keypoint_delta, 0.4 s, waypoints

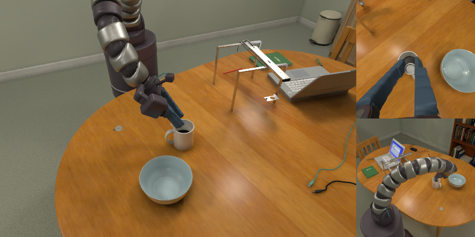R 4 649 682, 58 81 -10, -2 -11 -99, 31. Camera 786, 0 68 74, 100 0 0

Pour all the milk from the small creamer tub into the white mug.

R553491510439533475450523486
